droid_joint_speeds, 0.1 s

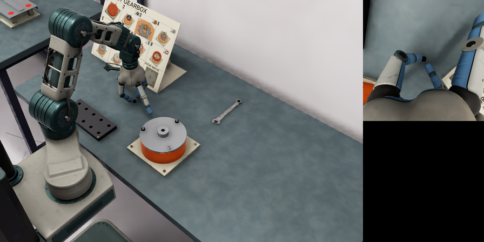R joints -60 53 22 113 0 45 19, 499 186 890, 0 0 -100, 98 -22 0, 17, tips 0 -18 158, 124 0 138, 0 18 158, -124 0 138. Torso joints 590. Base. Camera -242 -740 1966, 52 46 -72, 67 -74 0

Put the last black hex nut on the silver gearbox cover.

[-0.01, -0.02, 0.05, 0.01, 0.00, -0.06, 0.02, 0.96, 0.000, 0.000, 0.000, 0.000, 0.000, 0.000, 0.000, 0.000, 0.000, 0.000, 0.000, 0.000, 0.000, 0.000, 0.000, 0.00]
